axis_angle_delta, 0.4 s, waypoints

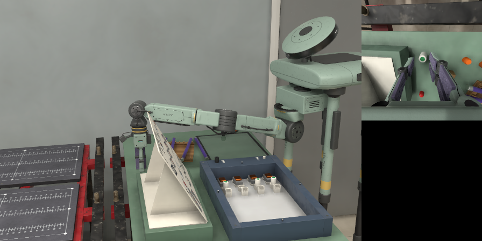R 897 -103 883, 3 12 -99, -26 -96 -12, 36. Base. Camera 1448 1579 1675, -38 -87 -32, -91 41 -2

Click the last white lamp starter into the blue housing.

position: 0.1 0.0 -3.1; rotation: -0.12 -0.77 -0.63 0.1
base: 0.0 0.0 0.0
